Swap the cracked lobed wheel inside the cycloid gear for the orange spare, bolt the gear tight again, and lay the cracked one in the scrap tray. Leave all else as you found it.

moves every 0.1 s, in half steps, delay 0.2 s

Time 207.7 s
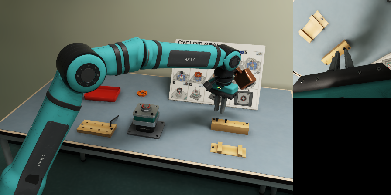C530 R572664514500600500428500569015

R463478498500548500500
R461478498500546500500
R460478497500546500500
R459480494500548500500
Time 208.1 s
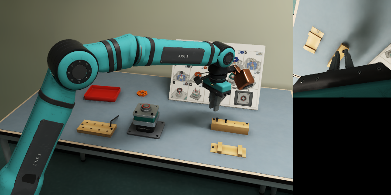C530 R566661514500600500450500587015

R457484493500548500500
R457488493500548500500
R454490494500548500500
R452488493500548500500
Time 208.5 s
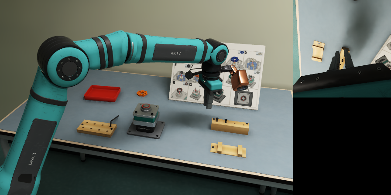C530 R559659513500600500476500597015

R453488492500546500500
R451488491500546500500
R451488491500546500500
R451490493500548500500
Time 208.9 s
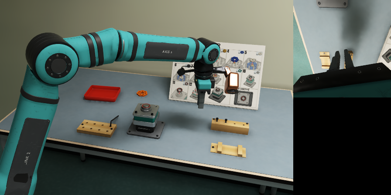C530 R552657512500600500504500600015

R452490493500548500500
R452490493499548502500
R453488492499548502500
R451488491500546500500
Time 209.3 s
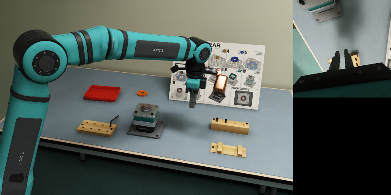C530 R544656511501600500532500595015

R451488491500546500500
R449490492500546500500
R451490493500548500500
R452494493500548500500
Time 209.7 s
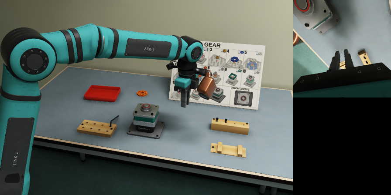C530 R536655510500600500557500582015

R455496492500548500500
R458498491500548500500
R459498492500548500500
R458498491500546500500
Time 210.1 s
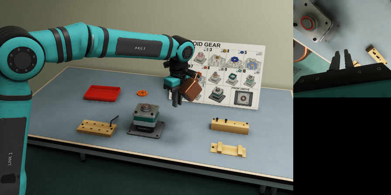C530 R528654509500600500578500563015

R457502493499546502500
R459500492501546503500
R459500492502548501500
R461500493500548500500
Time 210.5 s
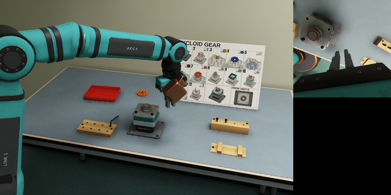C530 R522655508500600500592500539015

R459500494500548500500
R459500494500546500500
R459500494500546500500
R459502492500548500500
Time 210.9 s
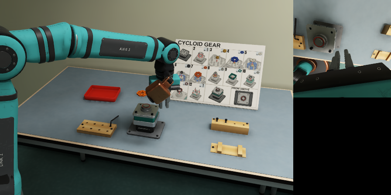C530 R515655507500600500599500512015

R461500493500548500500
R464504492500548500500
R468506492500546500500
R477510494502546501500
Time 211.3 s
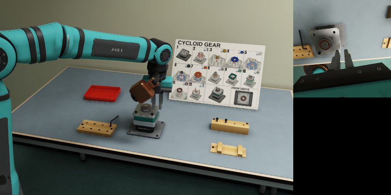C530 R509656506500600500599499483015

R485514495502548501500
R492516498502548501500
R493516501500546500500
R493514501500540500500
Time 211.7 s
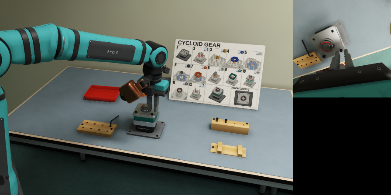C530 R505658505500600500590500457015

R494510499500530500500
R496504498500518500500
hold
hold
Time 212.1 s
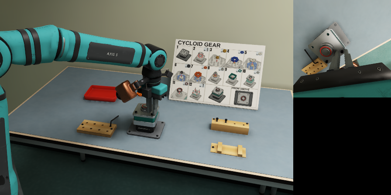C530 R504661505500600500578500438015

hold
R498502499
R498506499500500500503
R498508499
R498508499500500500496
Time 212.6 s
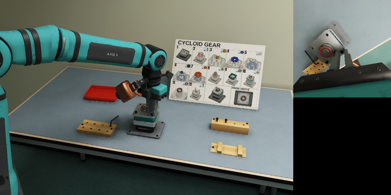C530 R504661505500600500577500436016

hold
hold
hold
hold
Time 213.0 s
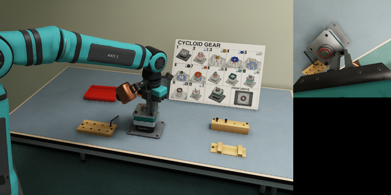C530 R504663505500600500577500436014

hold
hold
R498496499500500500486
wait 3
R498498499500478500500
R498496499500436500500
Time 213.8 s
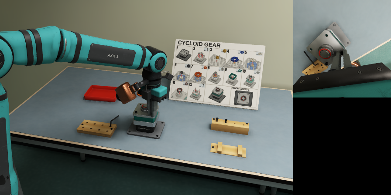C530 R504663505500600500577500436009

R498496499500398500500
R498498499500376500500
R498498499500370500500
R498496499500368500500
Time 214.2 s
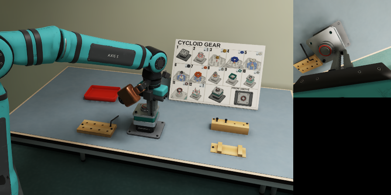C530 R504663505500600500592500461009

R498496499501368498500
R498496499501368498500
R498496499503368499500
R498496499500368500500
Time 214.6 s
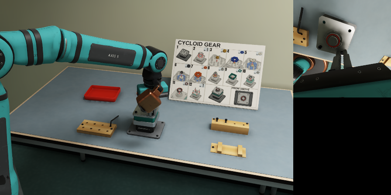C530 R504663505500600499593501537009

R498496499500368500500
R496496498501368498500
R496496498503368499500
R496496498502368501500
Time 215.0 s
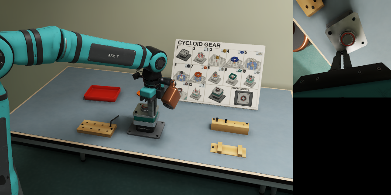C530 R504663506500600499541501591009

R496496498502368501500
R496496498500368500500
R496496498502368501500
R498498499502368501500
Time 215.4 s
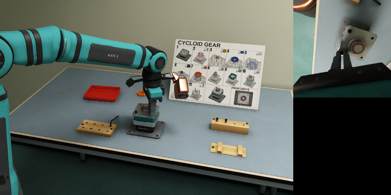C530 R504663506500600500465500594009

R498498499502368501500
R498498499502368501500
R496498498500368500500
R496498498500368500500
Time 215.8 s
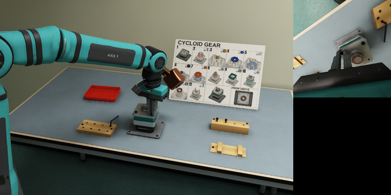C530 R504663505500600500409500542009

R496498498500368500500
R496498498499368502500
R496498498499368502500
R496498498499368502500
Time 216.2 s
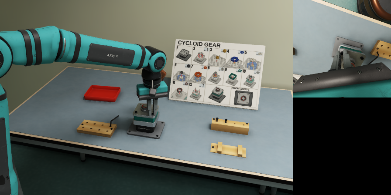C530 R504663505501600500406501466009

R498498499499368502500
R499498497499368502500
R499498497499368502500
R499498497499368502500
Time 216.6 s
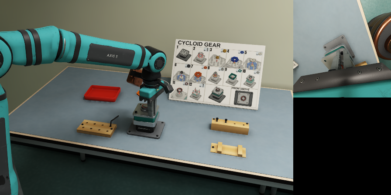C530 R504663505501600500457501410009

R499498497500390500500
R499498497498432499500
hold
hold
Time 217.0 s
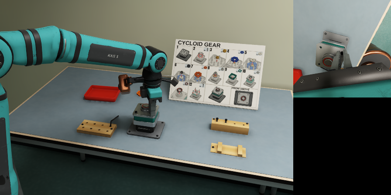C530 R504663505500600501531501405009

hold
R498498499500500500500
hold
hold
R499498497500500500514
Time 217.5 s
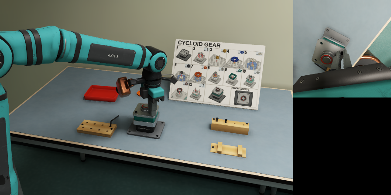C530 R504663505500600500543500410009

R499498497500500500505
hold
R498498499
R498498499500508500500
R496498498500544500500
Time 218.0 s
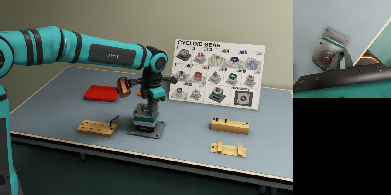C530 R505663505500600500543500410014

R496496498500584500500
R496496498501616498500
R498496499501628498500
R498498499501632498500
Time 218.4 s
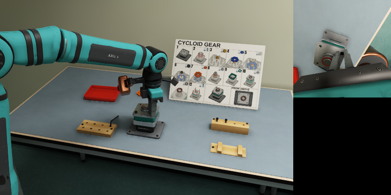C530 R504663505499600500523500403014

R498498499500632500500
R496498498500632500500
R496498498500632500500
R498498499501632498500
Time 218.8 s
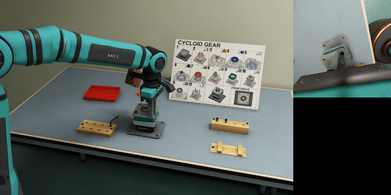C530 R504663505500600500450500414014

R498496499501632498500
R498498499501632498500
R498498499501632498500
R498498499501632498500
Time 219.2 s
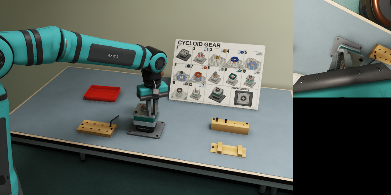C530 R504663505500600500403500474014

R498496499500632500500
R496496498500632500500
R498496499500632500500
R499496497500632500500
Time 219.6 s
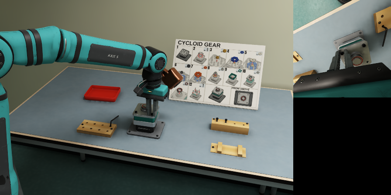C530 R504663506500600500413500549014

R499496497498632499500
R499496497498632499500
R498496499498632499500
R498498499500632500500
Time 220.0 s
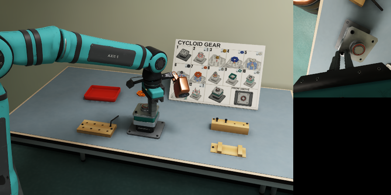C530 R504663505500600500473499596014

R498498499500632500500
R498498499500632500500
R500496500498632499500
R498496499500632500500
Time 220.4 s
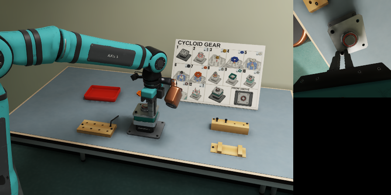C530 R504663505500600500548500588014

R498498499500632500500
R499498497500632500500
R499498497499632502500
R498496499499632502500
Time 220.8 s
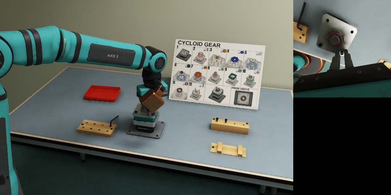C530 R505663506500600500596500528014

R496496498500626500500
R496496500500590500500
R498496499
hold
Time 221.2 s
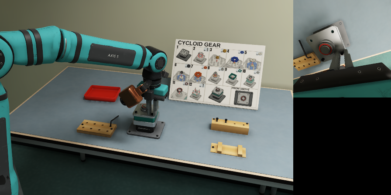C530 R505663505500600499588500453014

hold
R498496499
R498496499500500500486
hold
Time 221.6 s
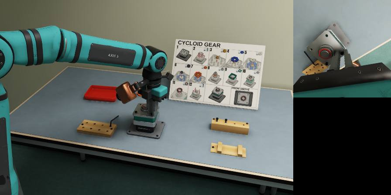C530 R505663505500600499577500436014

hold
hold
R498498499501492498500
R498498499501456498500
